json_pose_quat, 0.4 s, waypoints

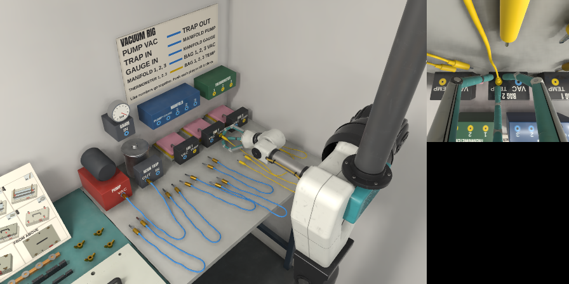R 684 -450 31, 88 -6 -47, 30 85 44, 26, tips 0 -19 199, 17 10 199, -17 9 199. Base. Camera -149 555 1101, 51 -57 -64, -74 -67 0
{"arm": {"position": [0.684, -0.450, 0.031], "rotation": [0.501, 0.251, 0.820, 0.115], "gripper": 0.026, "thumb": [0.000, -0.019, 0.199], "index": [0.017, 0.010, 0.199], "middle": [-0.017, 0.009, 0.199]}, "base": [0.000, 0.000, 0.000]}

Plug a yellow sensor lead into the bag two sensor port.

{"arm": {"position": [0.686, -0.449, 0.029], "gripper": 0.019, "thumb": [0.000, -0.016, 0.199], "index": [0.012, 0.007, 0.198], "middle": [-0.013, 0.007, 0.199]}}
